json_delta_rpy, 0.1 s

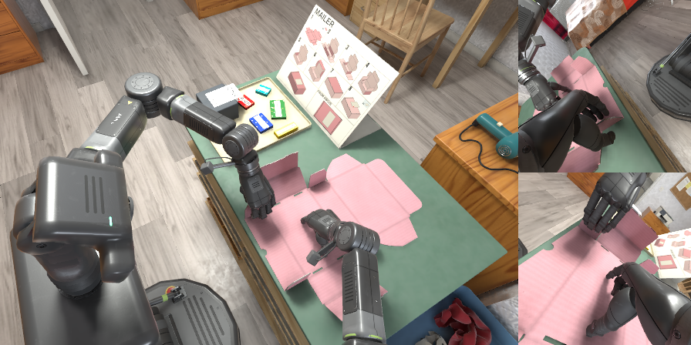R 548 -31 14, 1 1 -100, 2 100 1, 68, tips 15 -11 123, 15 101 125, 6 44 74, -10 40 66, -22 39 60. L 430 122 52, 1 14 -99, 2 99 14, 32, tips 15 -24 125, 21 -70 125, 4 -70 125, -12 -71 121, -27 -72 109. Base. Camera 241 -258 876, 27 48 -84, 87 -49 0

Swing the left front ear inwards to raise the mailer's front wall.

{"right": {"grip": 0.56}, "left": {"grip": 0.24, "thumb": {"thumb_x": -0.2, "thumb_y": -1.8, "thumb_z": 0.0}, "index": {"index_x": 0.0, "index_y": 2.7, "index_z": 0.0}, "middle": {"middle_x": 0.0, "middle_y": 2.7, "middle_z": 0.0}, "ring": {"ring_x": 0.0, "ring_y": 2.7, "ring_z": 0.0}, "little": {"little_x": 0.0, "little_y": 3.7, "little_z": 0.0}}}
